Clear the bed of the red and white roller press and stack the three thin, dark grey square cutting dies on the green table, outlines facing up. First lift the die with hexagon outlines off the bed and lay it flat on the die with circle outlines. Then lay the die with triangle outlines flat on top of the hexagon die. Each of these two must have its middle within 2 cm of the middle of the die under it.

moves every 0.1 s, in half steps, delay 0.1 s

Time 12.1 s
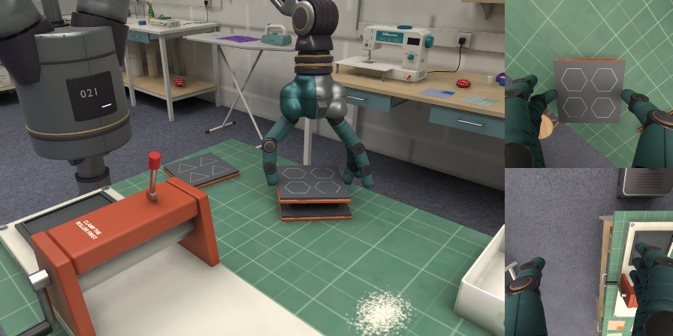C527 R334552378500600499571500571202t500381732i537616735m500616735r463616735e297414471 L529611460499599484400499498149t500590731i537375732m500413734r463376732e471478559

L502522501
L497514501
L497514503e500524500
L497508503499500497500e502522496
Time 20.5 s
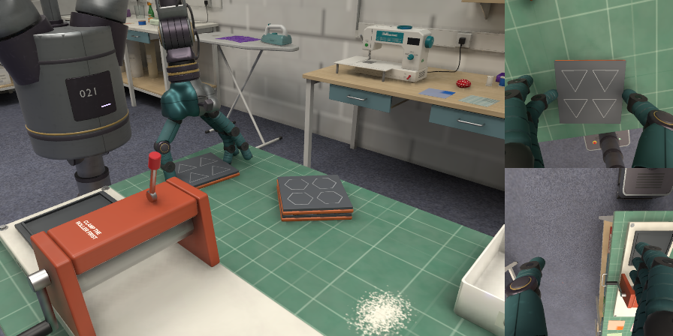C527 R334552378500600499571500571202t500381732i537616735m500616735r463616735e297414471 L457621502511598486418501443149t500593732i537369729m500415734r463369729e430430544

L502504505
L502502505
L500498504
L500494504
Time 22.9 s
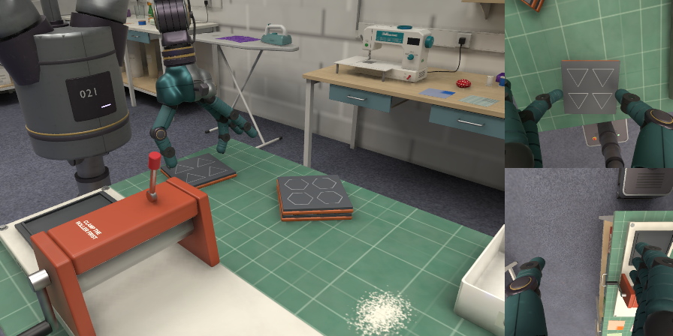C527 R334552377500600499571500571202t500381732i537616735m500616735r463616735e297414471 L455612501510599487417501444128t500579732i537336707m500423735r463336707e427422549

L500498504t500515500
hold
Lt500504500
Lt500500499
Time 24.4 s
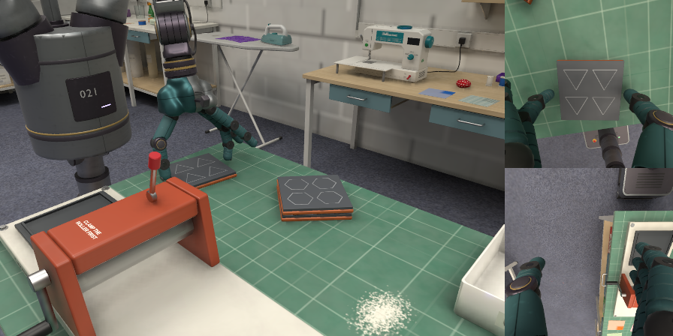C527 R334552377500600499571500571202t500381732i537616735m500616735r463616735e297414471 L456619501510599487417501444164t500597732i537336706m500405735r463336707e428427545

L498512504
hold
L500504504501498498500
hold
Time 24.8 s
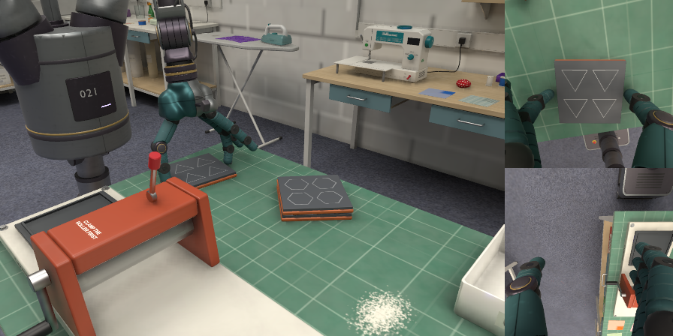C527 R334552378500600499571500571202t500381732i537616735m500616735r463616735e297414471 L455621501510598486417500444164t500598732i537336706m500405735r463336707e429430544

hold
L499500502t500497500m500503500
L501496503t500495500m500505500
hold
Lm500505500
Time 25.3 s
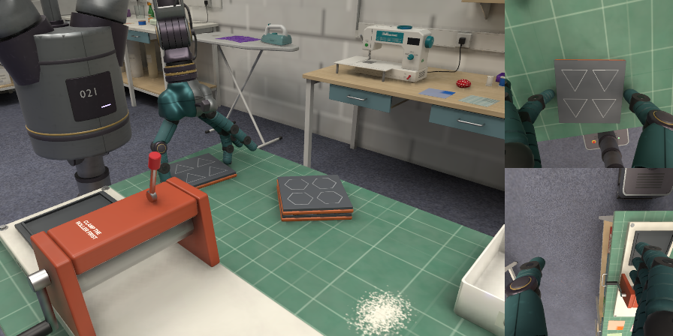C527 R334552378500600499571500571202t500381732i537616735m500616735r463616735e297414471 L455621501510599486417501444160t500596732i537336706m500407734r463336707e429430544

Lt500502500m500505500
Lm500505500
L499498502m500501500
L499500502t500489501i500504504m500516501r500504503
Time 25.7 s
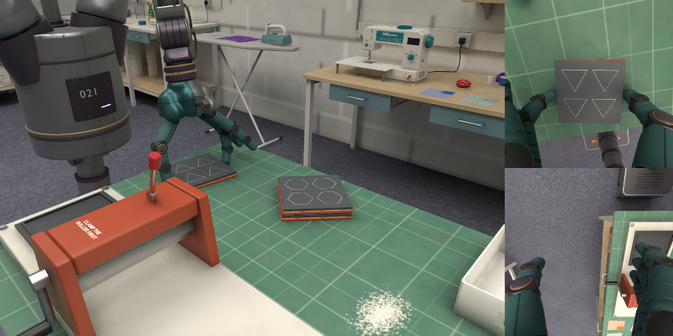C527 R334552378500600499571500571202t500381732i537616735m500616735r463616735e297414471 L456621501511599486418501443155t500596732i537336706m500412734r463336707e428430544

L499502502t500477501i500510508m500533500r500510508
L498504504t500467501i500510508m500546498r500510508
L500506504i500510508r500510508
L500508504t500466500i500510507m500548496r500510507
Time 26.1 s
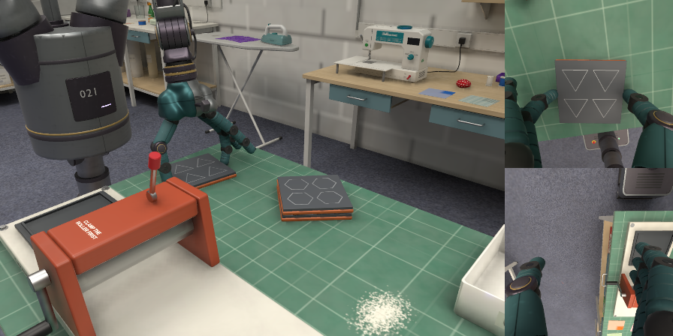C527 R334552378500600499571500571202t500381732i537616735m500616735r463616735e297414471 L455621500511598486418501443150t500593732i537345714m500416734r463344713e428430543

Li500510507r500511507
L500510504i500511507r500511507
L500512504i500511507r500511506
Li500511506r500511506
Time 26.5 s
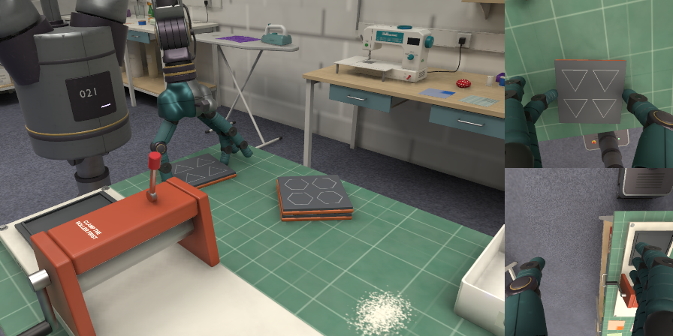C527 R334552378500600499571500571202t500381732i537616735m500616735r463616735e297414471 L455621500511598486418501443149t500593732i537356722m500415734r463357722e428430543

L502512505i500510506r500511506
Li500508504r500508505
L502508505i500507503r500508504
L500504504
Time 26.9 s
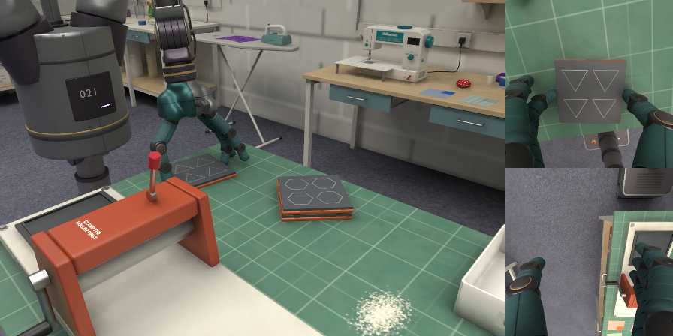C527 R334552378500600499571500571202t500381732i537616735m500616735r463616735e297414471 L455621500511598486418501443149t500593732i537369730m500415734r463371730e428430543

L502502505i500504501
L502498505
L500494504
L500488504
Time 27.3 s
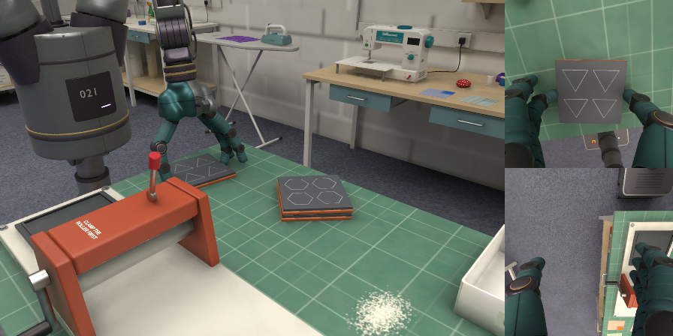C527 R334552377500600499571500571202t500381732i537616735m500616735r463616735e297414471 L455621500510599486418501443149t500594731i537376732m500416734r463375732e428430544

L500478504
L499468502
L499458502
L501450503
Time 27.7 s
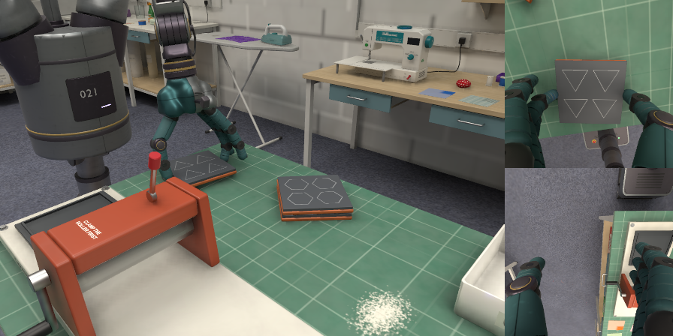C527 R334552378500600500571500571202t500381732i537616735m500616735r463616735e297414471 L455618501511598486418501443149t500593731i537376732m500416734r463375732e427427545

L501448503
L501450503
L500468504
L501486503
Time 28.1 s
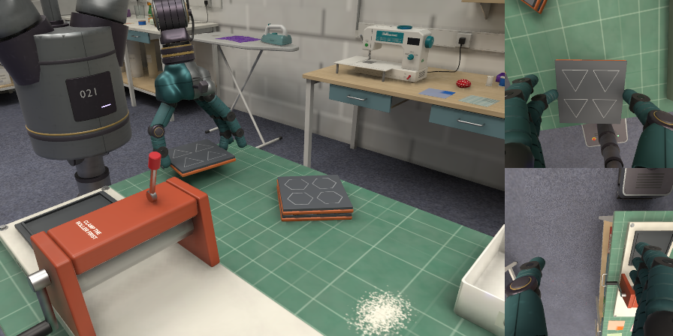C527 R334552378500600500571500571202t500381732i537616735m500616735r463616735e297414471 L455608501511598486418501443149t500593731i537376732m500416734r463375732e425419550

hold
hold
hold
hold
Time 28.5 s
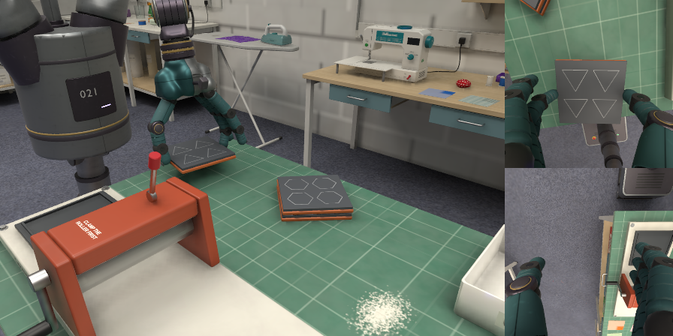C527 R334552377500600500571500571202t500381732i537616735m500616735r463616735e297414471 L456607501511598487418502443149t500593731i537376732m500416734r463375732e425419551

L518492494500506500500
L538492481500512500500
L561490469500516500500e571526527
L574490464499520502500e585532535
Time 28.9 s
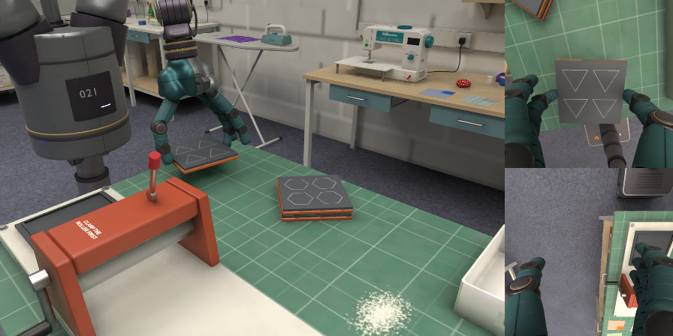C527 R334552378500600499571500571202t500381732i537616735m500616735r463616735e297414471 L459607499511598486415502447149t500593731i537376732m500416734r463375732e428420552

L589486457497522501500e592540539
L598486452497522501500e592548539
L602486447496520500500e589558535
L602486447496520500500e581564529
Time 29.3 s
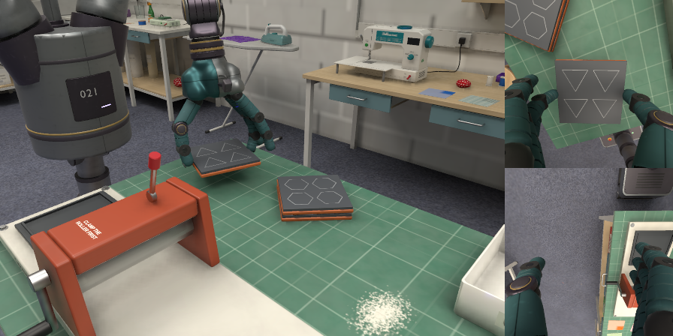C527 R334552378500600499571500571202t500381732i537616735m500616735r463616735e297414471 L476605489508599486408502461149t500593731i537376732m500416734r463375732e445426559

L602486447496520500500e572568524
L602486447496520500500e565572516
L602488447494520498500e557578509
L600488447494520498500
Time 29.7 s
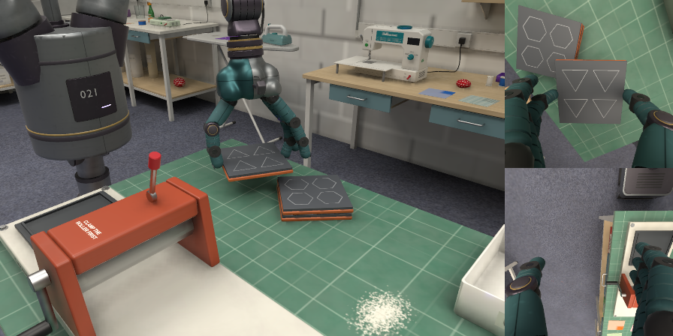C527 R334552378500600499571500571202t500381732i537616735m500616735r463616735e297414471 L497604478504599486403501476149t500593731i537376732m500416734r463375732e460440565

L600490448494520498500
L600494447494520498500
L592508452495516496500
L578522459495512496500
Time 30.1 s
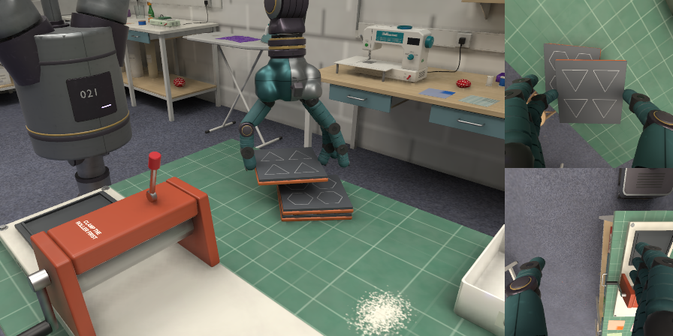C527 R334552378500600499571500571202t500381732i537616735m500616735r463616735e297414472 L518602466501599485400500492149t500593731i537376732m500416734r463375732e469459564

L551536471
L528542486
L507536494
L501522498
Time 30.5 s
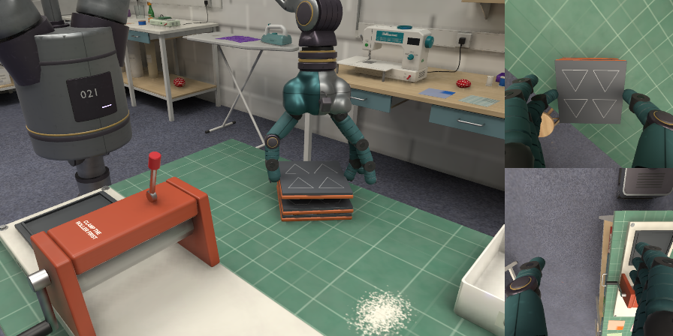C527 R334552377500600499571500571202t500381732i537616735m500616735r463616735e297414472 L530609460499599485400499498149t500593731i537376732m500416734r463375732e470479558

L497514501
L497512501
L498506504
L498504504
